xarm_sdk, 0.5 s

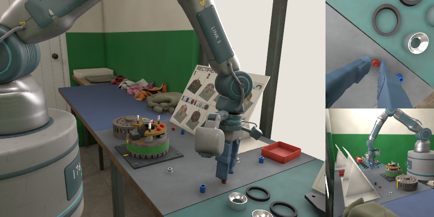R 561 -17 32, -6 -6 -100, -70 -70 9, 20. Camera 328 -632 399, 10 96 -27, 99 -11 0
arm.set_servo_cartesian([561.4, -17.2, 32.0, 174.9, 0.1, -45.1])
arm.set_gripper_position(185)

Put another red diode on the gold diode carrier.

arm.set_servo_cartesian([560.3, -16.8, 29.7, 175.0, 0.1, -45.0])
